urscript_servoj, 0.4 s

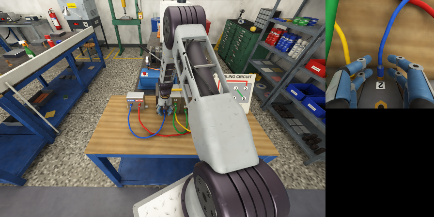R joints 12 56 97 0 26 -81, 735 -122 883, 0 0 -100, 35 93 0, 36, tips 18 -26 146, 18 26 146, -18 26 146, -18 -26 146. Torso joints 572. Base. Head -25 45. Camera 176 156 1547, 64 -30 -71, -42 -91 0
servoj([0.2133, 0.9844, 1.7009, -0.0032, 0.4602, -1.4186])
rq_move(183)
set_thumb([0.018, -0.026, 0.146])
set_index([0.018, 0.026, 0.146])
set_middle([-0.018, 0.026, 0.146])
set_ring([-0.018, -0.026, 0.146])
set_torso([0.572])
set_base([0.000, 0.000, 0.0000])
set_head([-0.4367, 0.7850])

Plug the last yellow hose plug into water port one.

servoj([0.2182, 0.7997, 1.8022, -0.0018, 0.5421, -1.2370])
set_head([-0.4390, 0.7848])
